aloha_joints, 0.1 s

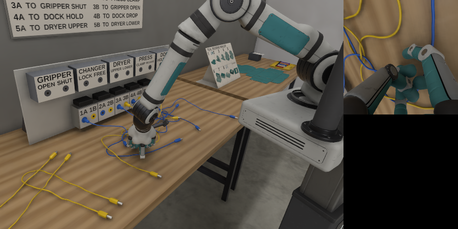R joints -54 57 97 -61 34 -13, 486 380 21, 46 -20 -87, -42 81 -40, 33, tips 0 29 98, 17 -6 147, 16 22 108, -11 14 147, 14 5 119. Torso joints 784. Base. Camera -252 791 593, 71 -54 -45, -57 -82 9
[-0.943, 0.998, 1.697, -1.057, 0.590, -0.230, 0.21, 0.000, 0.029, 0.098, 0.017, -0.006, 0.147, 0.016, 0.022, 0.108, -0.011, 0.014, 0.147, 0.014, 0.005, 0.119, 0.784, 0.000, 0.000, 0.000]

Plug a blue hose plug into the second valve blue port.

[-0.938, 0.945, 1.760, -1.155, 0.544, -0.244, 0.21, 0.000, 0.028, 0.100, 0.017, -0.006, 0.147, 0.016, 0.022, 0.108, -0.010, 0.014, 0.147, 0.016, 0.005, 0.116, 0.784, 0.000, 0.000, 0.000]
